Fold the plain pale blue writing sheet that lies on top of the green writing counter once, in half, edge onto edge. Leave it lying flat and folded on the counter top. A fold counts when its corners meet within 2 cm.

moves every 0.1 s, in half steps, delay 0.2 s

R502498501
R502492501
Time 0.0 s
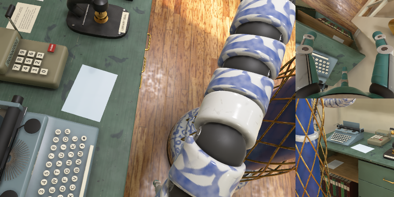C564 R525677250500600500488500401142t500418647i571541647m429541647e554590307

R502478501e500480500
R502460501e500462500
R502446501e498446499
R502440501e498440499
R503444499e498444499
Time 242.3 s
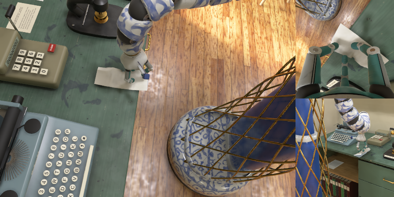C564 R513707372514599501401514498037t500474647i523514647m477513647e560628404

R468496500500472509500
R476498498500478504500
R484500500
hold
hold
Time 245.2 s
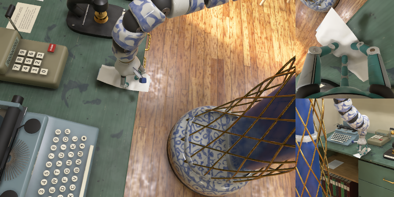C564 R510718373512599502401512489036t500474647i522513646m477513646e558631401

R537498496501530503500
R533498494501526503500
R528498495499522502500
R521500496499516502500i501500500
hold
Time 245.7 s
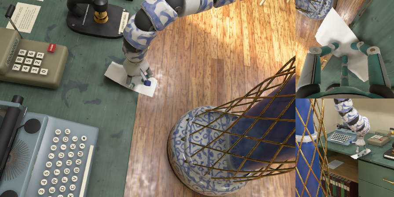C564 R517718372510599500401510508036t500474647i523513646m477513646e565633405

R505498496500504500500
R502498497
hold
Ri501501501
hold
R501500498501500505500
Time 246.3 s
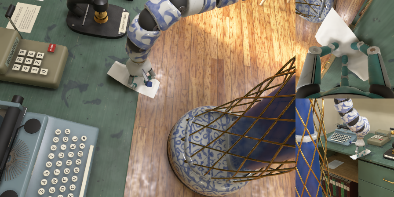C564 R518718372510599499401510512036t500474647i523513646m477513646e567634405

R505502499502500520500
R508506498504500532500
R511506497506500542500
R515510497505500544500
R514508496505500547500
R514510496504500549500
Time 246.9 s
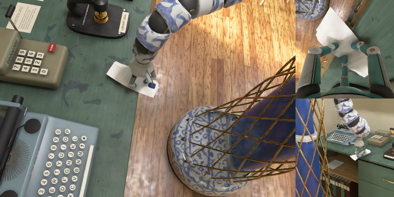C564 R518718372496600501401496512037t500474647i523513647m477513646e575636408

R513510498504500549500
R511510497505498544500e571520525
Re546514517
Ri500499500
Rm499500500
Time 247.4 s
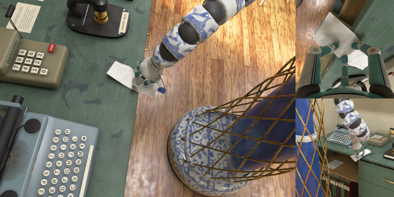C564 R519719371463593505408463511037t500474647i523514647m477513646e593641413

R503502499i500498500
hold
Ri500497500m499500501
Rt500499500
R500502500500500496500
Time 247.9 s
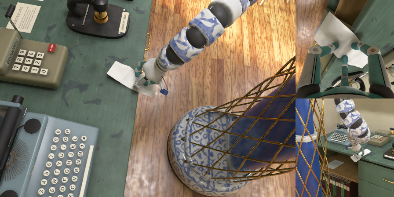C564 R520719371459591505409459510037t500474647i523515647m477513646e594641414

R497500501498502483500
R495498501497502468500
R493496500496500459500
R493496500495500453500t500501500i500498500
R491496500495500453500m499499500
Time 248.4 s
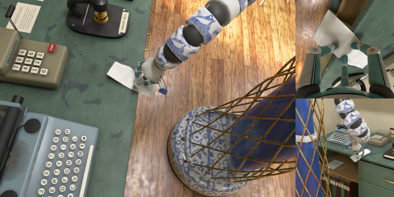C564 R519719371468595504406468511037t500473647i523513647m477514647e588639412

R493496500495500453500i500498500
R493494500495500453500
R493494500496500451500
R491494500495500453500
R489494499496500451500
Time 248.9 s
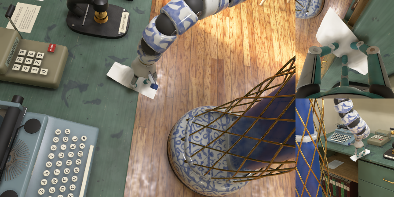C564 R518718372499600500401499512036t500474647i523512646m477513646e572635407

R489494499495500453500i500501501
R492494498494500458500m499501501
R496494495496498470500i500503501m498501501
Rm498502501
Ri501503500
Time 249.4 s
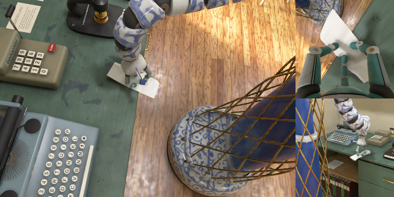C564 R517717372529596496405529512035t500474647i522511647m477512646e553630399

hold
hold
Ri501500500m500501500
Rm501500500
Ri500499500
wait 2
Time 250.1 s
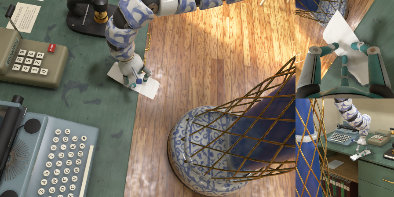C564 R517717372534594496407534511037t500474647i523513646m477513647e551630398

R491500500501504503500
R481502501500508507500
R465504501503514511500
R453506501504518514500
R446508502504524514500
R442510501504526514500m500502500
R439512502502530513500i501503501m499504501
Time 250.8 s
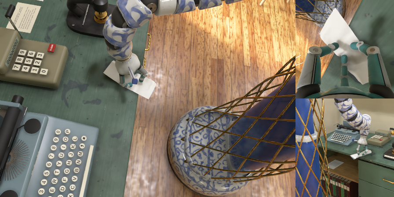C564 R511717372529596495406529518034t500474647i522511646m478511646e549629397

R440512500503532511500i502505502
R440510500502534508500i503507503m498507502
R443510500503534506500i504509503m497509503
R450510499501534505500i505510504m496510503
R459510500501532503500i506511504m496511504
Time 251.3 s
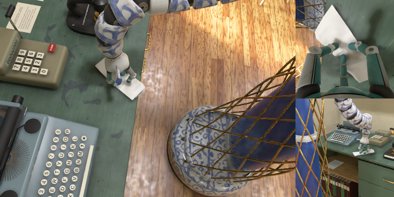C564 R499718372521597491410522538030t500474647i520508644m479507645e543626394

R466510499501526503500i507513504m495512504
R473508499501520503500i508513504m495513504
R482508499i509513505m495513504
R491510500500508500500i510512505m496514504
Ri511511505m496515504
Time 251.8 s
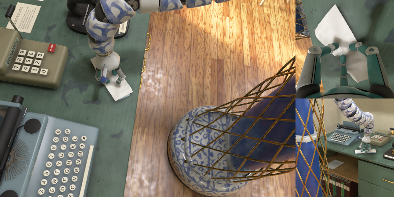C564 R491718372517598489418521554032t500474647i519512645m477509645e539624393

Ri512511505m496515504
R502512501500500500500m496515503
Ri513511504m496515503
Ri513511504
Ri514510504
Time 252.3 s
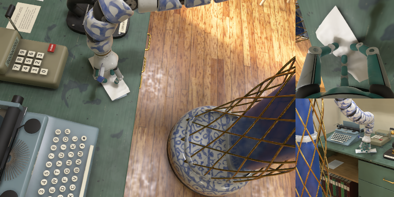C564 R491717372517598489420520556034t500474647i520513646m478513646e539624393

Ri514510504m494513503
Ri514510504
R501502498502500501500i515510504m493512503
R501488498502500504500
R503468499507500508500m492510503
R503448499508500514500i511505503m492504503
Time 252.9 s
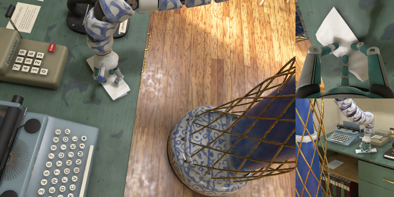C564 R491717372516598489420519556038t500474647i523516647m480519647e540624393

R501434498511498518500i503500500m498496500
R503436502514498520500i492493498m503490498
R502448504512500519500i489492497m505490497
R497458501512500516500i491493497m504493498
R499474502i495496498
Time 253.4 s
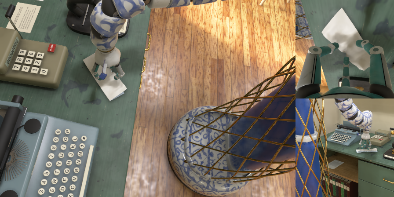C564 R490707373506600496418507557047t500474647i530519649m474519648e548624398

R501486498504500505500
hold
Rm501499500
hold
hold
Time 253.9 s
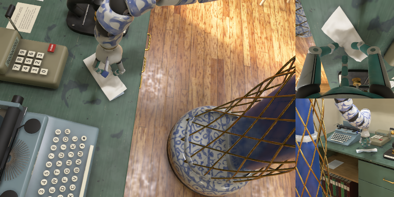C564 R490703374500600500418500557038t500474647i524514647m476514647e550624399

R507496500500492500500t500490500i508504500m492505500
R512492502500482500500t500478500i518510500m481511500
R522486506500468500500t500468500i527516500m472516500
R527482506500460500500t500463500i532519500m468518500
R530480508500454500500t500465499i529517500m471517500
R529482510500452500500t500479500i520512500m480512499
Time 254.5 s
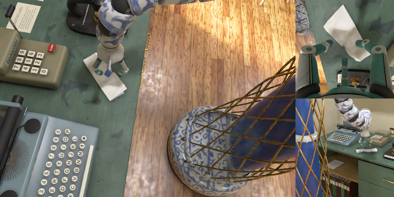C564 R492702374500600500412500548087t500447647i544525647m456525648e552624402

R531488511501452498500t500492500i512507499m488507499e516490532
R529490510500452500500t500496499i505503499m495503499
R528492507500452500500
R526492508500452500500
R524494507500452500500t500500501
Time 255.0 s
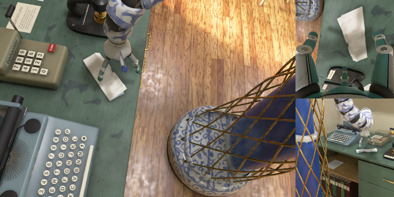C564 R497699376500600500401500517142t500419647i571541647m429541647e556623408

R524496507501452498500t500501501
R523498508501452498500t500501500
R523498508501452498500
R523498508500452500500
R524498507500450500500
